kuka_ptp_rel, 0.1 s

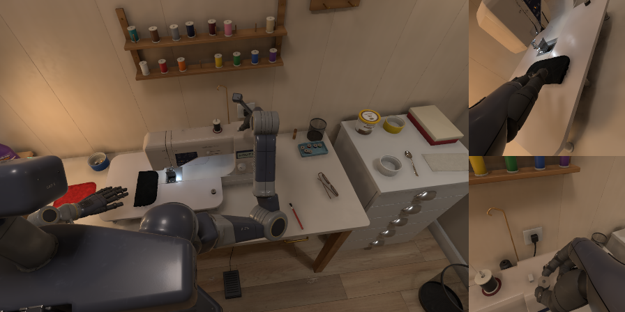R joints 69 64 -31 95 57 -95 45, 503 -435 1101, 35 46 -82, 78 -62 -2, 7, tips 15 31 124, 15 62 125, 6 44 68, -10 42 60, -21 40 54. L joints 34 -11 -25 128 30 -87 -49, 363 123 842, 15 -7 -99, -70 70 -15, 29, tips 56 -104 74, 27 -144 97, 4 -153 101, -18 -145 98, -40 -123 85. Torso joints 543. Base. Camera -173 -343 1749, 64 -5 -77, -12 -99 -4

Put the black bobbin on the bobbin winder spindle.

R: PTP_REL {A1 -0.85, A2 0.54, A3 -0.10, A4 -2.55, A5 -0.44, A6 1.32, A7 -1.15}
R: GRIP(0.0)
L: GRIP(29.2)
